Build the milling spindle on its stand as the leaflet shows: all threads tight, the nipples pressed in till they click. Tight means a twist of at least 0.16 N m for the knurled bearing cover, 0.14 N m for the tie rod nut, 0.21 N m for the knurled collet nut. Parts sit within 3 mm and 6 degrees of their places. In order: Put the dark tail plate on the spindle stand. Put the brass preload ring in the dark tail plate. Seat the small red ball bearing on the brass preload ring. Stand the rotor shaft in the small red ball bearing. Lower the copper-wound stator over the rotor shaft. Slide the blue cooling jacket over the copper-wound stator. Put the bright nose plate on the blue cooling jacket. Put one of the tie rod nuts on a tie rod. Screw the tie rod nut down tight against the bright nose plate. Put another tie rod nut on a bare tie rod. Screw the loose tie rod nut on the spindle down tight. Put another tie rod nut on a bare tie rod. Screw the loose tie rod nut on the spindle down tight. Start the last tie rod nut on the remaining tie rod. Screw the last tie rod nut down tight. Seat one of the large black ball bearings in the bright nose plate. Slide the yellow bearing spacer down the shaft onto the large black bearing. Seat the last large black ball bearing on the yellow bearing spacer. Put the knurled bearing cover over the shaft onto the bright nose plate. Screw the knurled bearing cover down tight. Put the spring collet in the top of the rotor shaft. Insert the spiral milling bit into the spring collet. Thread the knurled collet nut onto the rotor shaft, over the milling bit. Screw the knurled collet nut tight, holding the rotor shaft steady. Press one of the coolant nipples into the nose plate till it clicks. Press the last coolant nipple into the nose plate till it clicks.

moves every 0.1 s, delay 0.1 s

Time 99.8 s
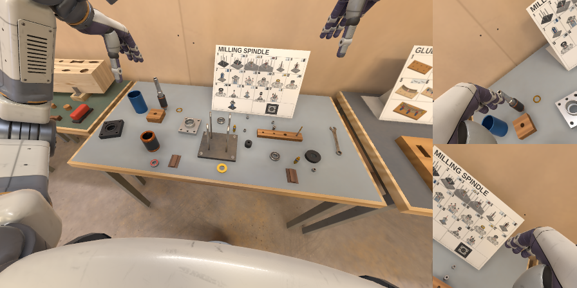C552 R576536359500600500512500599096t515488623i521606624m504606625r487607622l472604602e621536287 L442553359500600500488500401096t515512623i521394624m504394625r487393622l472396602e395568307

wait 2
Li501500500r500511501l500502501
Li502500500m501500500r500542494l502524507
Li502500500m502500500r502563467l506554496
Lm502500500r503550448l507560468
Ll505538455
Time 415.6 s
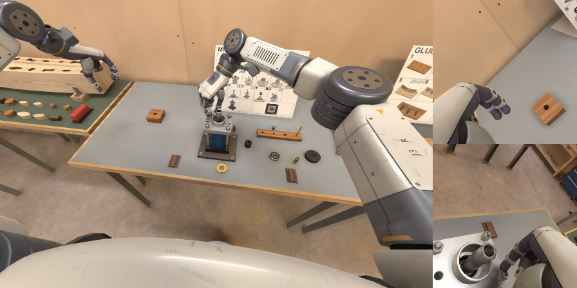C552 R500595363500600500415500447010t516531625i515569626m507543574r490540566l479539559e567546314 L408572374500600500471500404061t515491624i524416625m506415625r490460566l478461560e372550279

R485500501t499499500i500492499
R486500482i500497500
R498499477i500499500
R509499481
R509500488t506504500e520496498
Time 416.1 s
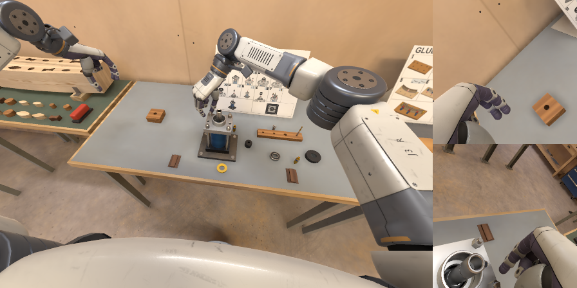C552 R496595360500600500415500448012t508526625i515563626m507543574r490540566l479539559e565546314 L408572374500600500471500404061t515491624i524416625m506415625r490460566l478461560e372550279

Rt506506499
Rt502503499
hold
Rt499499500
hold
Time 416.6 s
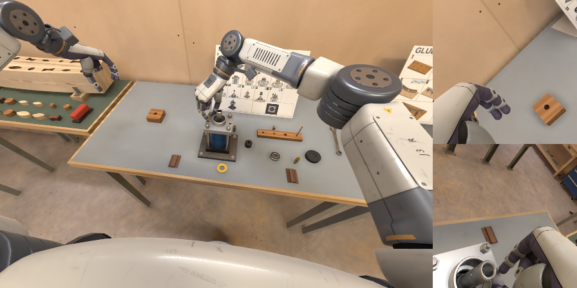C552 R497595357500600500415500448007t516531624i515563626m507543574r490540566l479539559e570545314 L408573374500600500471500404061t515491624i524416625m507415625r490460566l478461560e372550279

R501500500
hold
hold
R504500506
R507500513
R511500516
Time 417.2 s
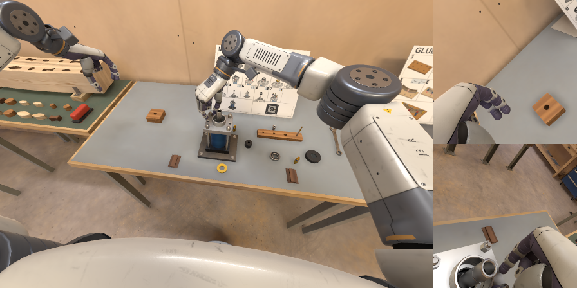C552 R498595358500600500415500448007t515531624i515563626m507543574r490540566l479539559e570546314 L408572374500600500471500404061t515491624i524416625m506415625r490460566l478461560e372550279

R512500516
R511500514i500497499
R508501510i501490498
R506501507i501485497
Ri502481496
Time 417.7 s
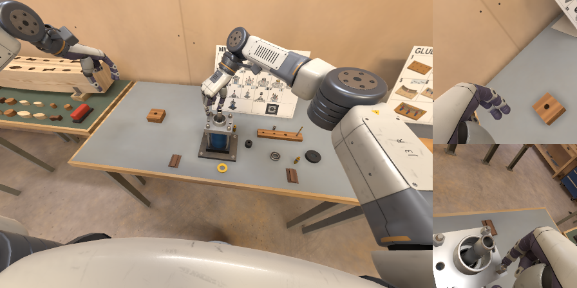C552 R502595365500600499415499447014t515530624i514576627m507543574r490540566l479539559e566547315 L408572374500600500471500404061t515491624i524416625m507415625r490460566l478461560e372550280

Ri502478496
Ri503476495
Ri503474494
R506501505i504472493
R505501507i504470493
